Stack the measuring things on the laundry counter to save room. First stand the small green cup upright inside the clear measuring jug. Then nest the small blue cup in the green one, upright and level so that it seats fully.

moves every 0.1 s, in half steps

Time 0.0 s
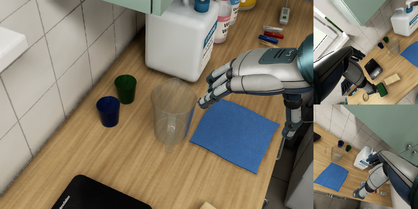C547 R586594411500600500419500559093t515490622i521603619m504605623r487605619l472601598e686583392 L536592332500600500580500440093t515510622i521397619m504395623r487394619l472398598e556597248

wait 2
Li501500500r500508502l500502501
Li502500500m501500500r500536501l501519507
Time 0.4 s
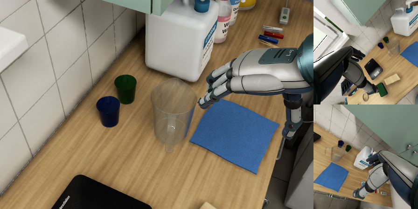C547 R586594411500600500419500559093t515490622i521603619m504605623r487605619l472601598e686583392 L536592332500600500580500440093t515510622i521397619m504395623r487396620l472399599e556597248

Li502500500m502500500r501558485l504543503
Lr503560464l508560482
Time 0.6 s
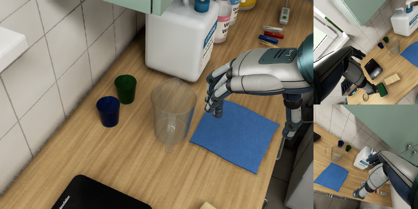C547 R586594411500600500419500559093t515490622i521603619m504605623r487605619l472601598e686583392 L536592332500600500580500440093t515510622i523397619m505395623r487430620l473419605e556597248

Lr504537462l509548467
Lr503515473
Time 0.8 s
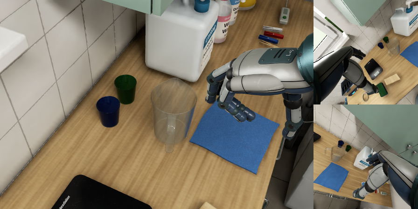C547 R586594411500600500419500559093t515490622i521603619m504605623r487605619l472601598e686583392 L536592332500600500580500440093t515510622i523397619m506395623r490464591l479461587e556597248

Lr501502490l502507485
Lt500499500i500501500m500501500r500502494l502501495
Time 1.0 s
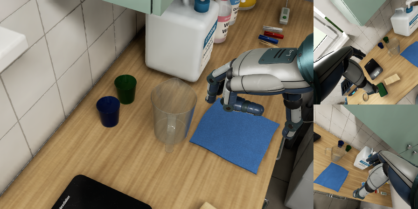C547 R586594411500600500419500559093t515490622i521603619m504605623r487605619l472601598e686583392 L536592332500600500580500440093t515510622i523397619m506395623r491468581l481467573e556597248

L493512514501502502500t500488500i500511503m500512500r500501497l501500497e487508509
L482530537503506501500e466522521
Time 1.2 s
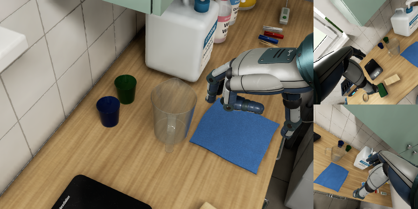C547 R586594411500600500419500559093t515490622i521603619m504605623r487605619l472601598e686583392 L536593333499600501580501440093t515507622i523400620m506398623r491468579l482467571e555598249

L469546557504510502500t500489500m500511500e454530532
L462556572505512504500t500488500i500511502m500511500e456530532
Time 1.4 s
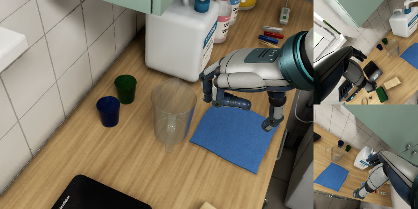C547 R586594411500600500419500559093t515490622i521603619m504605623r487605619l472601598e686582391 L533597339499600502578502437076t515498622i523407622m506407623r491468579l481467570e550601252

L459562579505512504500t500489500i500518501m500512500e464528532
L461560577508512504500t500491500m500512500
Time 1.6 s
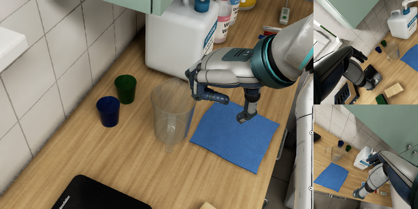C547 R586594411500600500419500559093t515490622i521603619m504605623r487605619l472601598e686582392 L529602346498600503576504435066t515493622i523412623m506412623r491468579l482467570e546604256

L464560578508512504500t500494500m500512500
L461562577508512504500t500495500i500510500m500512500
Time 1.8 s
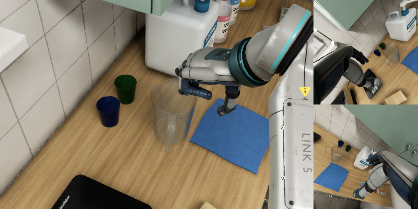C547 R586594411500600500419500559093t515490622i521603619m504605623r487605619l472601598e686583392 L525609354496600505572506431051t515488622i523424623m506420623r491468579l482467570e543606260

L461562577508512504500t500495500i500511500m501513500
L459562579506512505500t500493500i500506500m501506500
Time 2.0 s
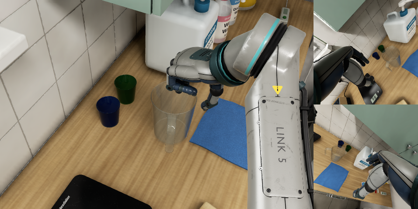C547 R586594411500600500419500559093t515490622i521603619m504605623r487605619l472601598e686583391 L520617365495600508568509427038t515483622i523431623m506430623r491468579l482467570e541608264

L459560579506512505500t500492500i500504500m500505500
L462560579508512504500t500491500
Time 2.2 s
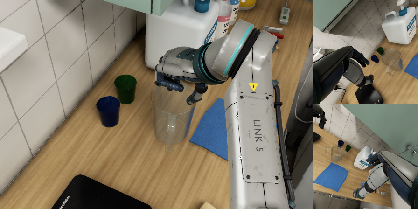C547 R586594411500600500419500559093t515490622i521603619m504605623r487605619l472601598e686583391 L515624374494599510565511424031t515479622i523433623m507433623r491468579l482467570e539609269

L462562579508512504500t500496499i500504499m500504499r500500499l501500500
L461562577508512504500t501483494i499510497m500510496r500501496l501501498e482528551
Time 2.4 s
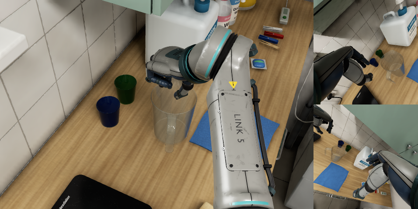C547 R586594411500600500419500559093t515490622i521603619m504605623r487605619l472601598e686583391 L511631383493599512561514422024t515474622i523435623m506435623r491468578l482467570e537611274

L458562577508512504500t500494498i500502499m500503499r500500499l501500500e484530555
L459562579508512504500t501486496i499505499m499506498r500501497l501501498e488530557
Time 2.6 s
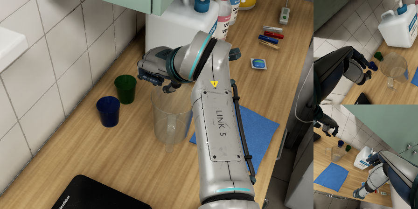C547 R586594411500600500419500559093t515490622i521603619m504605623r487605619l472601598e686583391 L508636389493599514558516420012t516467620i523441622m506440621r491469577l482468569e535614280

L459560579508512504500t502482493i499508498m499508497r500501496l501501496e492532559
L459560579508512504500t499506502i501494501m500495501r500500501l500500502e493536565
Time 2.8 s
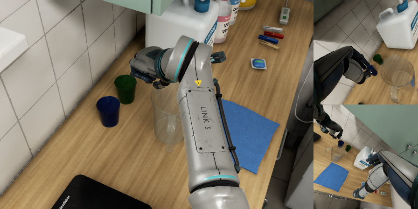C547 R586594411500600500419500559093t515490622i521603619m504605623r487605619l472601598e686583391 L503643398492598516554518418005t516462618i523441622m506442621r491469576l482468568e535618287

L459562579506512505500t499512505i501491502m501491503l500499502e500538568
L459564579507512507500e505540572
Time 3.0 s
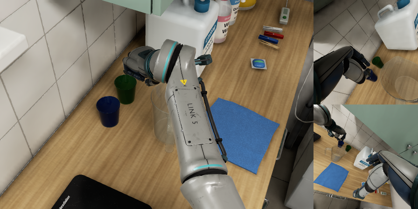C547 R586594411500600500419500559093t515490622i521603619m504605623r487605619l472601598e686582392 L498651409492598519548521415012t515465620i523437622m506438622r491469577l482468569e534622295

L461566575509512506500l500499502e508548572
L464570571509514506500e513554573
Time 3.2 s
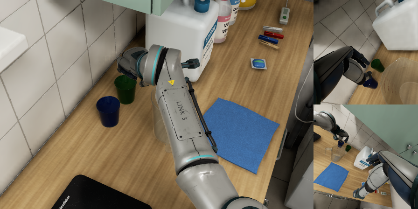C547 R586594411500600500419500559093t515490622i521603619m504605623r487605619l472601598e686583391 L495656415491597521545523414019t515469622i523435623m506435623r491469578l482468569e535627303

L468572563509514506500e518558572
L471570554508512504500e526560570
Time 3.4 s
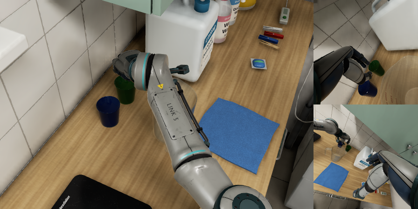C547 R586594411500600500419500559093t515490622i521603619m504605623r487605619l472601598e686583391 L490666424491596525538527412020t515470622i523434623m507435623r491469578l482468570e538633311

L477564540506510505500
L483552528506508505500
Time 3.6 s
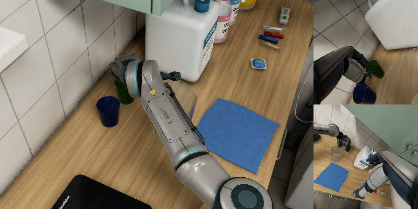C547 R586594411500600500419500559093t515490622i521603619m504605623r487605619l472601598e686582392 L488672428491596527535528411020t515470622i523434623m507435623r491469578l482468570e541639318

L491532516
L497514507
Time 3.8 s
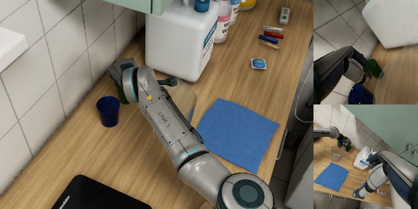C547 R586594411500600500419500559093t515490622i521603619m504605623r487605619l472601598e686582392 L487677431490595529532530410020t515470622i523434623m507435623r491469578l482468570e543642322

hold
hold
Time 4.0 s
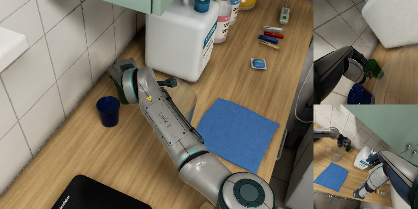C547 R586594411500600500419500559093t515490622i521603619m504605623r487605619l472601598e686582392 L487678431490595529532531410020t515470622i523434623m507435623r491469578l482468570e543642322

L501500502
L499514503500502500500
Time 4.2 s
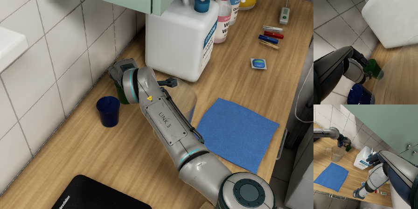C547 R586594411500600500419500559093t515490622i521603619m504605623r487605619l472601598e686582392 L487678431490595529532531410020t515470622i523434623m507435623r491469578l482468570e543642322

L499528506t500496500i500504500m500504500
L500532507t500495499i500503500m500502500r500500499l501500500
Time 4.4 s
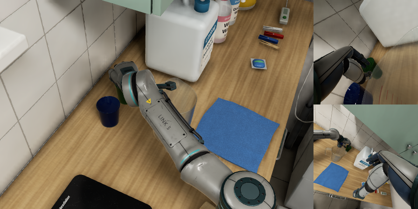C547 R586594411500600500419500559093t515490622i521603619m504605623r487605619l472601598e686582392 L487682432490595529531531410017t515468622i523436623m507437623r491469578l482468570e545644324

L499524503t500497500i500504500m500503500
L500514500t500496499m500502499
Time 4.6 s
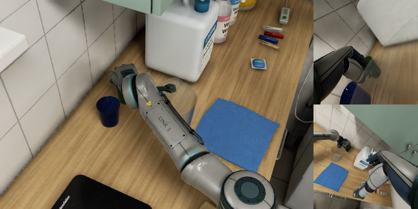C547 R586594411500600500419500559093t515490622i521603619m504605623r487605619l472601598e686582392 L487684432490595529531531410013t515466622i523438623m507438623r491469578l482468570e545645325

Lt500501500i500501500m500501500l500500501
Lt500497499i500502499m500502499l501500500
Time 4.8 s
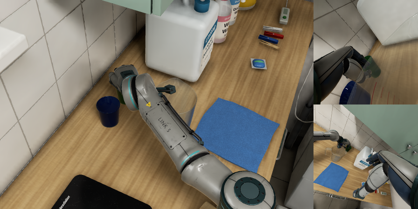C547 R586594411500600500419500559093t515490622i521603619m504605623r487605619l472601598e686582392 L487684432490595529531531410011t516465621i523439623m507439622r491469578l482468570e545646325

Lt499498501i500505499m500504501l500500501
Li500502500
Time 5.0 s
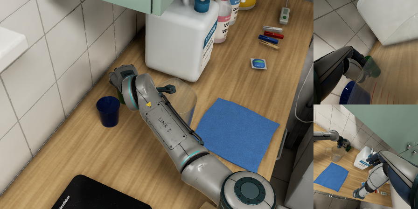C547 R586594411500600500419500559093t515490622i521603619m504605623r487605619l472601598e686582392 L487684432490595529531531410007t515464622i523442622m507441623r491469578l482468570e545646325

Lt500497500m500504500
L500500500t500495500i500503499m500506500
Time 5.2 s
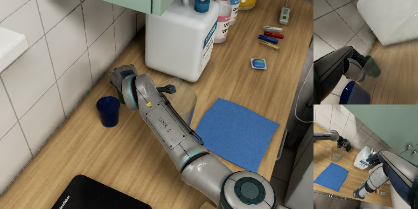C547 R586594411500600500419500559093t515490622i521603619m504605623r487605619l472601598e686582392 L487684432490595529531531410005t515462622i523442622m507443623r491469578l482468570e545646325

Lm500506500
Lt500501500i500501500m500503500
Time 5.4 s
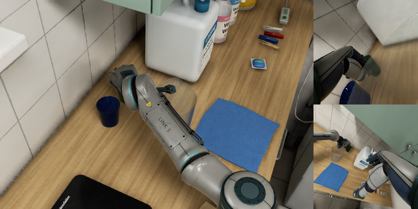C547 R586594411500600500419500559093t515490622i521603619m504605623r487605619l472601598e686582392 L487684432490595529531531410002t515462623i524443621m507446624r491469578l482468570e545646325

Lt501495497i500499500m499501498l501500500
Lt501490496i499501500m499503497r500501496l501500497
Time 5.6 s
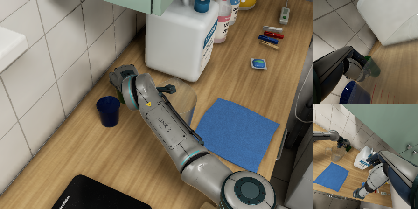C547 R586594411500600500419500559093t515490622i521603619m504605623r487605619l472601598e686582392 L487684432490595529531531410003t515462622i524442622m506446623r491469578l482468570e545646325

Lt501490496i499503499l502501496
Li499505498r500501496
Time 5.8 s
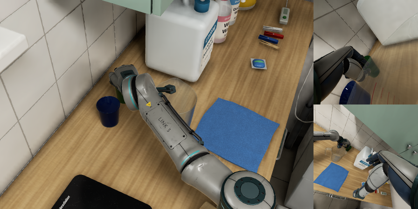C547 R586594411500600500419500559093t515490622i521603619m504605623r487605619l472601598e686582392 L487684432490595529531531410001t515460621i523442622m506446622r492469575l482469567e545646325

Li500505499r500501496l502500496
Lm500504498r500501496l502500496
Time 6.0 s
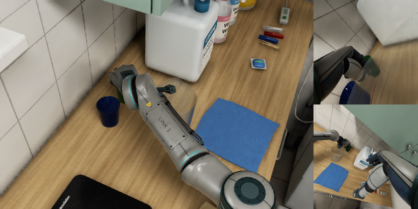C547 R586594411500600500419500559093t515490622i521603619m504605623r487605619l472601598e686582392 L487684432490595529531531410001t515460621i523442622m506446623r492470574l483469566e545646325

Li499504499r500501496l501501496
L500496500r500501496l501501496
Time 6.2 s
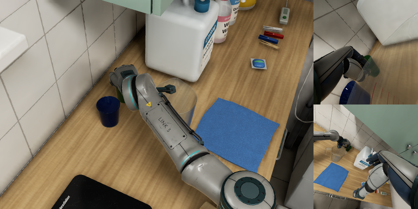C547 R586594411500600500419500559093t515490622i521603619m504605623r487605619l472601598e686582392 L487684432490595529531531410001t515460621i524443622m506446622r492470572l484469563e545646325

L502476499
L505450497r500501496l500500497
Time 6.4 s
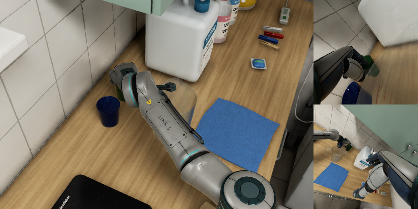C547 R586594411500600500419500559093t515490622i521603619m504605623r487605619l472601598e686582392 L487681432490595529531531410001t515460621i523443622m506446622r492471569l484470560e545645324

L510422493
L515404487i500503499r500500496l500499498
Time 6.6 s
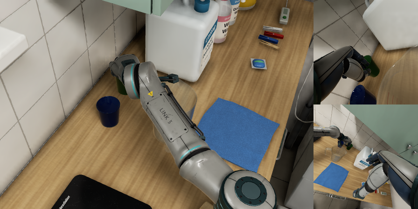C547 R586594411500600500419500559093t515490622i521603619m504605623r487605619l472601598e686582392 L488672431490595529531531410001t515460621i523443622m506446622r492472567l483470558e543640322

L526398478497502499500e479452459
L537404465e473454446
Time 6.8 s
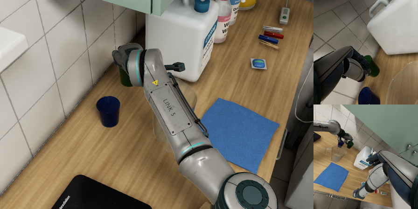C547 R586594411500600500419500559093t515490622i521603619m504605623r487605619l472601598e686582392 L491661428490595528531530410001t515460621i523443622m506446622r492471566l483469557e541635317

L548410457496502498500r500500497
L556422450493504497500
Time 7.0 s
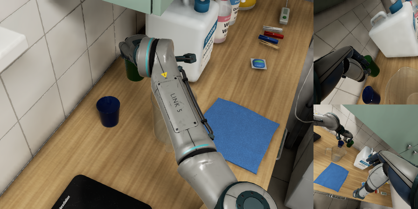C547 R586594411500600500419500559093t515490622i521603619m504605623r487605619l472601598e686583392 L497651423490596527530529409001t515460621i523443622m506446622r492471565l483469557e538629310

L565438443493504497500
L573454436e482466420
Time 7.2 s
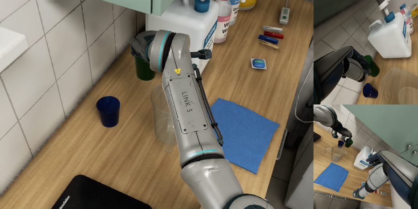C547 R586594411500600500419500559093t515490622i521603619m504605623r487605619l472601598e686583392 L502646418491596526530527408001t515460621i523443622m506446622r492471565l483469557e536624302

L573478436496502498500e485480425
L568494439495502496500e491486434
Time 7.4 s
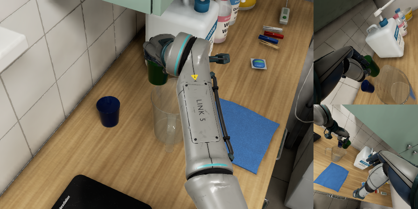C547 R586594411500600500419500559093t515490622i521603619m504605623r487605619l472601598e686583392 L510643411491596525530526408001t515460621i523443622m506446622r492471565l483469557e534621293

L556506450e494492446
L541508465496502498500e497496461
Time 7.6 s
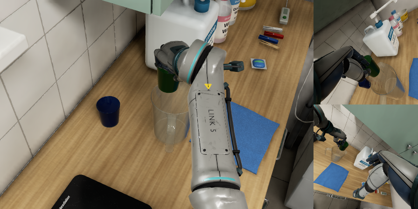C547 R586594411500600500419500559093t515490622i521603619m504605623r487605619l472601598e686583392 L517644405492597524530525408001t515460621i523443622m506446622r492471565l483469557e533620286

L524506481
hold
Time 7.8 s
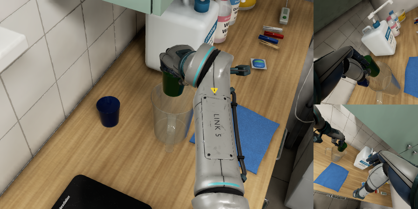C547 R586594411500600500419500559093t515490622i521603619m504605623r487605619l472601598e686583392 L520644403493597523529524407001t515460621i523443622m506446622r492471565l483469557e533620284

hold
hold
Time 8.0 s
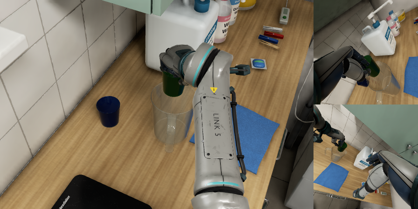C547 R586594411500600500419500559093t515490622i521603619m504605623r487605619l472601598e686583392 L520644403493597523529524407001t515460621i523443622m506446622r492471565l483469557e533620284

L501514502494500499500t500493498l501500500
L501528502488500496500
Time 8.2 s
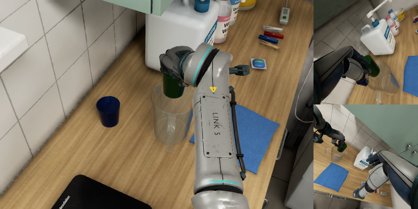C547 R586594411500600500419500559093t515490622i521603619m504605623r487605619l472601598e686583392 L520645403493598521529522407001t515461621i523443622m506446622r492471565l483469557e533620285

L501540504482500495500
L500546507481500494500
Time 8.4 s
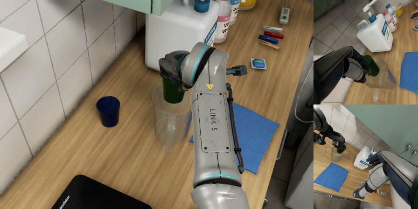C547 R586594411500600500419500559093t515490622i521603619m504605623r487605619l472601598e686582391 L520650403495599515530516406001t515461622i523443622m506446622r492471564l483469556e534620287

L498552508481500494500
L500558510479500495500e501516538
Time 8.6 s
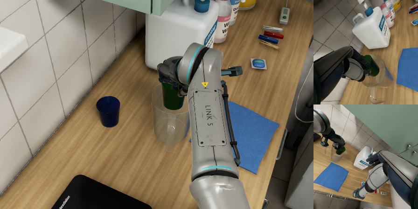C547 R586594411500600500419500559093t515490622i521603619m504605623r487605619l472601598e686582391 L520657404498600506530506405001t515461622i523443622m506446622r492471564l483469556e534620291

L500562510479500495500
L498564511482500495500
